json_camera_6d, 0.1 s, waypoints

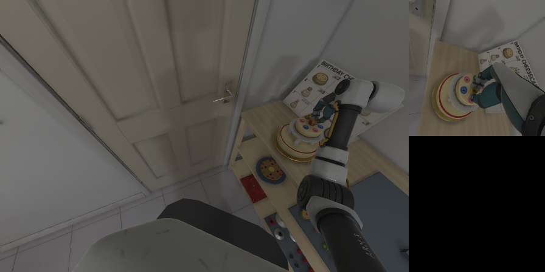R 467 -71 628, 0 60 80, 11 -79 60, 8, tips 15 30 124, 24 54 126, 7 53 125, -10 42 56, -22 42 51. Base. Camera 695, 0 -59 -80
{"arm": {"position": [0.467, -0.071, 0.628], "rotation": [-0.994, -0.089, 0.070, 0.113, -0.792, 0.600], "gripper": 0.008, "thumb": [0.015, 0.030, 0.124], "index": [0.024, 0.054, 0.126], "middle": [0.007, 0.053, 0.125], "ring": [-0.010, 0.042, 0.056], "little": [-0.022, 0.042, 0.051]}, "base": [0.000, 0.000, 0.000]}

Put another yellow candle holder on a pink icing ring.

{"arm": {"position": [0.462, -0.105, 0.666], "rotation": [-1.000, 0.019, -0.013, -0.023, -0.803, 0.595], "gripper": 0.000, "thumb": [0.016, 0.041, 0.122], "index": [0.022, 0.048, 0.123], "middle": [0.005, 0.048, 0.123], "ring": [-0.010, 0.042, 0.056], "little": [-0.021, 0.042, 0.051]}, "base": [0.000, 0.000, 0.000]}
